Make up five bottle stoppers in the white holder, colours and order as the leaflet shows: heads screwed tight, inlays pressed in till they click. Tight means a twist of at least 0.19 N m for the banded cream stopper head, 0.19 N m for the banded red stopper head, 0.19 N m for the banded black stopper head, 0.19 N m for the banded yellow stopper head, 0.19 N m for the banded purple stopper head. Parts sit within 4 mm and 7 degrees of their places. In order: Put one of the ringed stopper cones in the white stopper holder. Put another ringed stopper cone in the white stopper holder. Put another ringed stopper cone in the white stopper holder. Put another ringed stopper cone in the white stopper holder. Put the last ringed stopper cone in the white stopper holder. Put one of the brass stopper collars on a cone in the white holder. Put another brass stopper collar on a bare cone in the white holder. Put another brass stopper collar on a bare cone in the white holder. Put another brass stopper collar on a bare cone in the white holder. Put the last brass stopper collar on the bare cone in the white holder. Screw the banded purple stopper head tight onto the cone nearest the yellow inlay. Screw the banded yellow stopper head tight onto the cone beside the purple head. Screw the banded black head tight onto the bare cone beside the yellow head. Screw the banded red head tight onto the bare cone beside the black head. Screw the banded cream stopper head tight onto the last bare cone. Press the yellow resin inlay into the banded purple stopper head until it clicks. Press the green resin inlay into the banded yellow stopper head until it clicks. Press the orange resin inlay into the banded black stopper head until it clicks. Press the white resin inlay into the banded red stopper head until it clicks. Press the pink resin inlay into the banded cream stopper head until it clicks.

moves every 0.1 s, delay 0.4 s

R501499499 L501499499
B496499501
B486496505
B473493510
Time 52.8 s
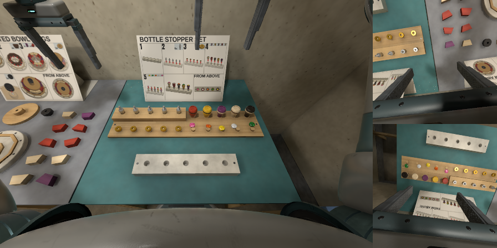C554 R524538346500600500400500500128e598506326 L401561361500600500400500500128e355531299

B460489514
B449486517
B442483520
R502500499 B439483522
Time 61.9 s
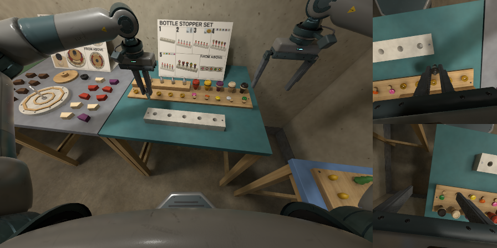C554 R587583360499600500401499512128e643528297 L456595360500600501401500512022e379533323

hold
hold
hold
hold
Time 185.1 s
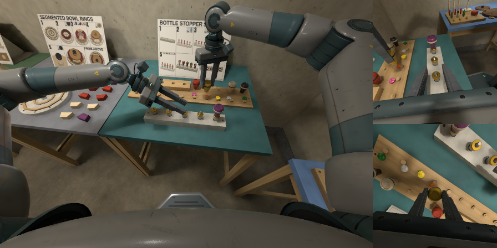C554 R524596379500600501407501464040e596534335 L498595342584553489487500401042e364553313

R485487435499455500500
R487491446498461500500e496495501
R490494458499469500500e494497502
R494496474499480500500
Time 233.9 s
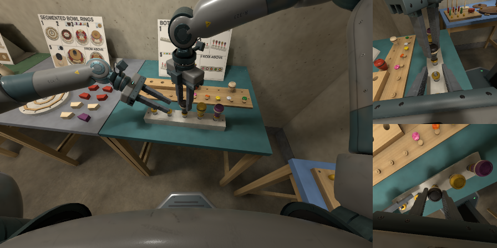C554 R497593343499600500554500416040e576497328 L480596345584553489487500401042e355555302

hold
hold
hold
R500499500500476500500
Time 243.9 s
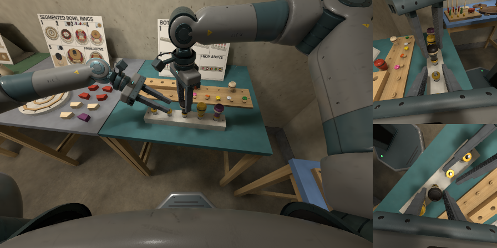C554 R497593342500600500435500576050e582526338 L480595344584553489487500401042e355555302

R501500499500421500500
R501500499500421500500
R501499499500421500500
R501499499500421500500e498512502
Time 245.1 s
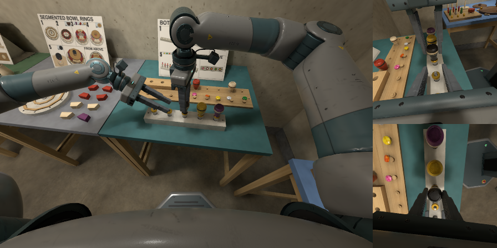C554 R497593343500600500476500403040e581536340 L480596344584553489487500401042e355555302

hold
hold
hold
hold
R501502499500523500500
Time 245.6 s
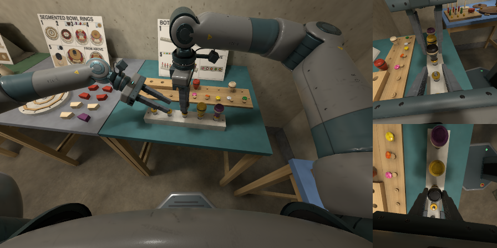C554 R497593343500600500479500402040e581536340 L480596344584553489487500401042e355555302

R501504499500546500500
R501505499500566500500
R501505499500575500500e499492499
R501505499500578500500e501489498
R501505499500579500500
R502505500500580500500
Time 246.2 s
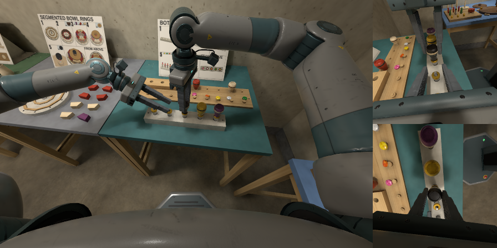C554 R497594343500600500455500411040e581536340 L480595344584553489487500401042e355555302

R502505499500580500500
R502505500500580500500
R502505499500580500500e500489498
R502505499500580500500e499489498
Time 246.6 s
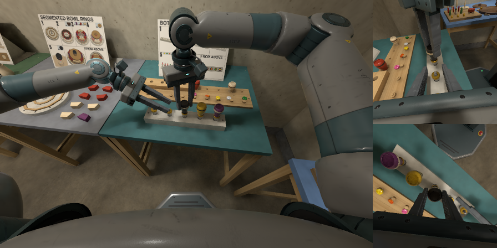C554 R497594343500600500404500471040e581532339 L480596345584553489487500401042e355555302

R502505499500581500500e499486497
R502505499500582500500e499487497
R502505499499583500500e498487497
R502505499499584500500e499487497
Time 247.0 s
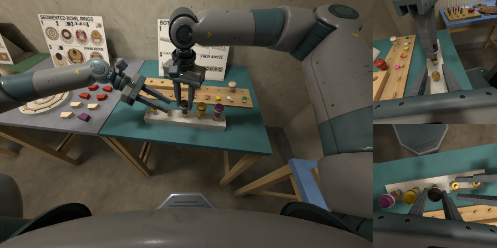C554 R497594343500600500414500552040e582529339 L480595345584553489487500401042e355555302

R502505499499584500500e497487497
R502505499500584500500e498485496
R502505499500584500500e497483495
R502505499500584499500e496485496
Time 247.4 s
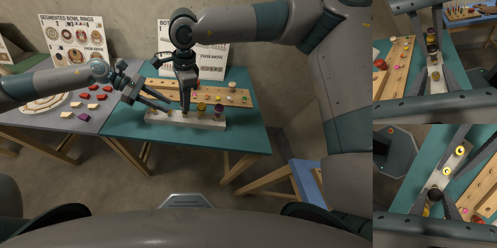C554 R497594343500600500483500599040e582523337 L480596345584553489487500401042e355555302

R502505499500584499500e496483495
R502505499500584499500e495483495
R502505499500584500500e494481494
R502505499500584500500
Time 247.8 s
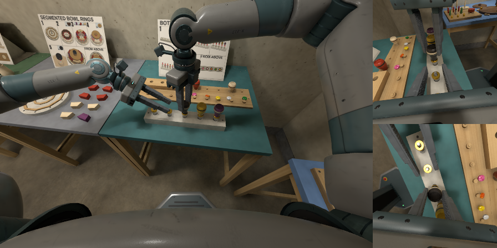C554 R497594343499600500573500568040e581516335 L480596345584553489487500401042e355555302

R502505499500583500500
R501505499500583499500
R501505499500583499500
R501503499500573499500e490479492
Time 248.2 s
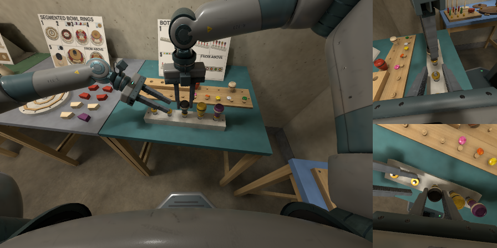C554 R497594343499600500600501498040e580512334 L480596345584553489487500401042e355555302

R502501499500553500500
R502500499500531500514
R502500499500515500510
hold
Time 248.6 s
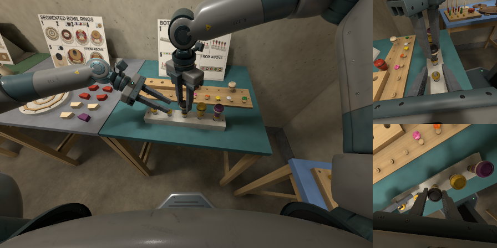C554 R497594343500600500555500417040e578503331 L480596345584553489487500401042e355555302

hold
R501499498500501500500
hold
hold
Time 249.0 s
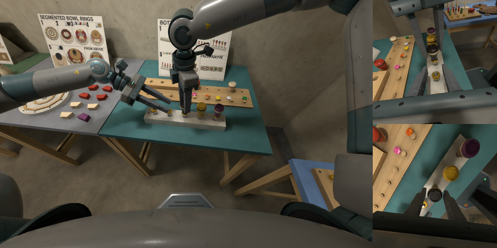C554 R497594343500600500531500405050e577500329 L480596344584553489487500401042e355555302

R501499499500476500500
R501498499500451500500
R501498499500431500500
R501499499500422500500e507525510
R501499500500419500500
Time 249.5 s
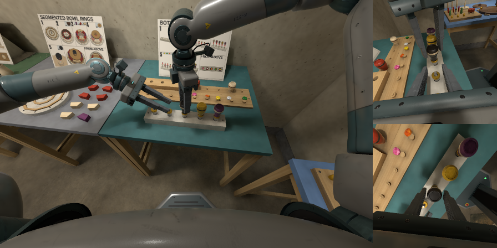C554 R497594342500600500531500405050e577501329 L480595344584553489487500401042e355555302

R501499499500417500500
R501499499500417500500
R501500499500417501500e504523508
R501500499500417501500
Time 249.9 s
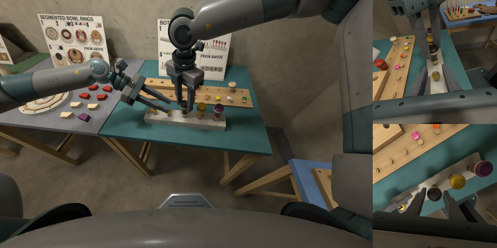C554 R497594342500600500578500437050e579506331 L480596344584553489487500401042e355555302

R501500499500417500500
R501499499500417500500
R500499499500417500500
R501499499500417500500
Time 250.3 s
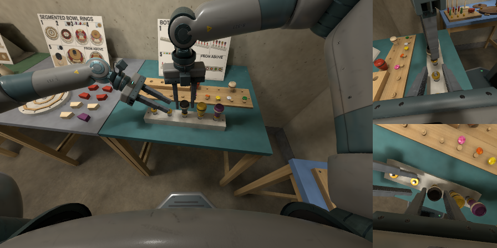C554 R497594342500600500595500530050e581514334 L480595344584553489487500401042e355555302

R501500499500417500500e501519505
R501500499500417500500
R501499499500417500500
R501499499500417500500
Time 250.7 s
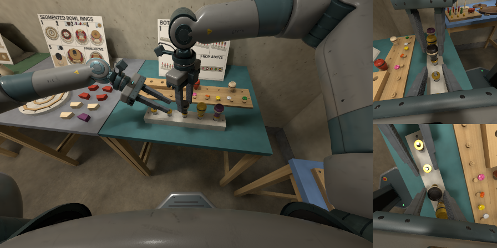C554 R497594342500600500538500593050e581521337 L480595344584553489487500401042e355555302

R501499500500417500500e500517504
R501500499500418500500
R501499499500420500500
R501500499500421500500
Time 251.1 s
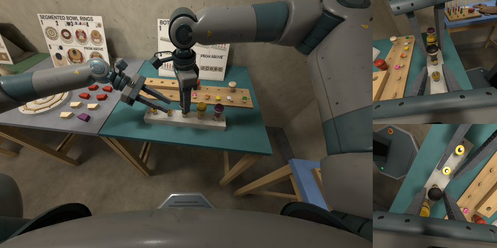C554 R497594342500600500463500593050e582525337 L480595344584553489487500401042e355555302

R501499499500421500500e498515503
R501500499500421500500
R501499499500421500500
R501499499500421500500e498511502
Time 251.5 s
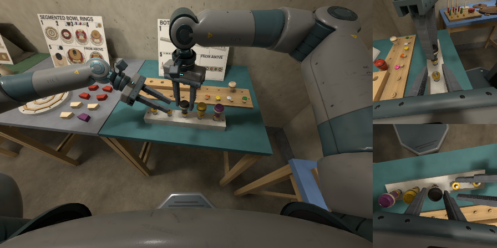C554 R497594342500600500402500522050e582531339 L480596344584553489487500401042e355555302

R501499499501421500500
R501499499501433500500
R501500499500452500460
R501499499500473500460
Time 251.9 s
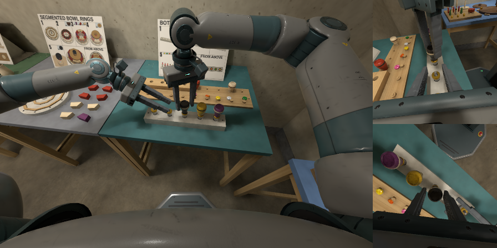C554 R497594342500600500418500442050e581535340 L480596344584553489487500401042e355555302

R501499499500487500460
hold
hold
hold
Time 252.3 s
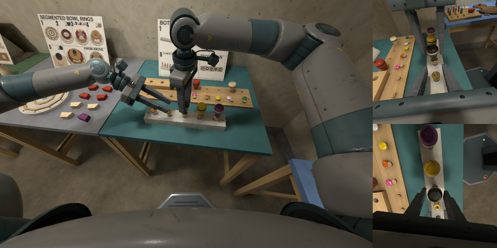C554 R497594342500600500468500405040e581537340 L480596344584553489487500401042e355555302

hold
R500502499500523500500
R500504499500546500500
R501505499500566500500e500494499
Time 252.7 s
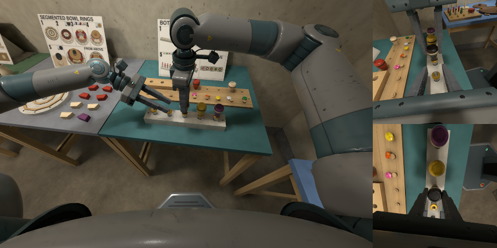C554 R497594342500600500479500402039e581538340 L480596344584553489487500401042e355555302

R501505499500575500500e500493499
R502505499500578500500e502490498
R502505499500580500500
R502504499500580500500
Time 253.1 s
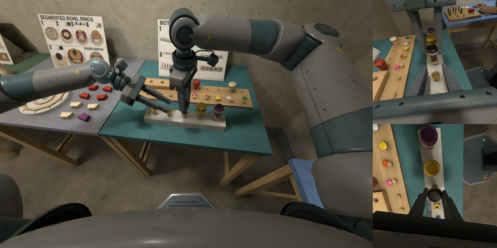C554 R497594343500600500447500415039e581537340 L480596344584553489487500401042e355555302

R502504499500580500500
R502504500500580500500
R502504500500580500500e501489498
R502504499500580500500e500488498
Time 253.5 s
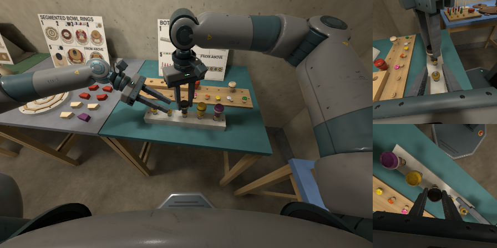C554 R497594343500600500404500471039e581533340 L480596344584553489487500401042e355555302

R502504499499580500500e499489498
R502504499499580500500e499490498
R502504499499581500500e499487497
R502504499500583500500
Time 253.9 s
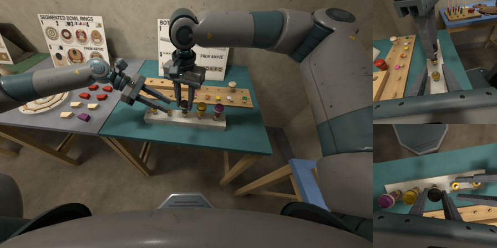C554 R497594343500600500420500560039e582529339 L480595344584553489487500401042e355555302

R502504499500584500500
R502504499500584499500
R502504499500584500500
R502504499500584499500e497484496
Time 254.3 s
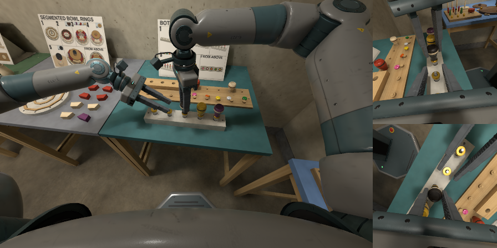C554 R497594343500600500492500600039e582524338 L480596344584553489487500401042e355555302

R501504499500584500500e497482495
R502504499500584499500
R502504499500584499500
R502504499500584499500
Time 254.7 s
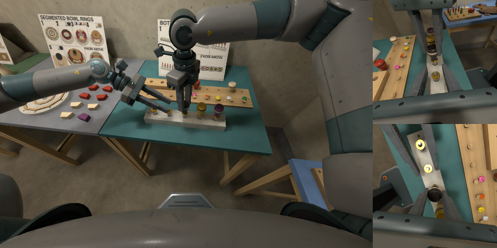C554 R497594343500600500564501577039e581521337 L480596344584553489487500401042e355555302

R502504499500583499500
R502504499500583499500e492478493
R502504499500584499500
R502503499500575499500
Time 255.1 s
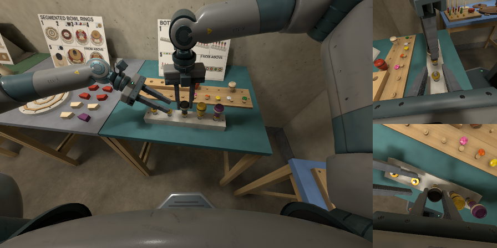C554 R497594343499600500600501500039e581515335 L480596344584553489487500401042e355555302

R502501499500555499500
R502500499500533499514
R502499499500517500511
hold
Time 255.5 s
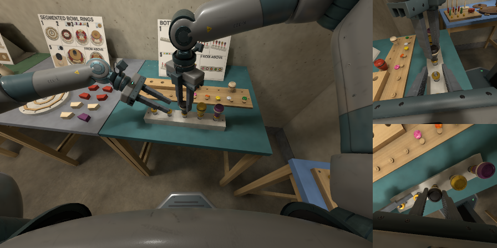C554 R497594343499600500557501418039e579506332 L480596344584553489487500401042e355555302

R501498499500503500500
hold
hold
hold
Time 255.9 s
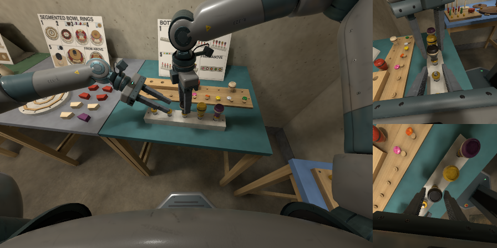C554 R497595343500600500532500405050e578504330 L480596344584553489487500401042e355555302

hold
R501499499500476500500
R501498498500452500500
R501499499500432500500
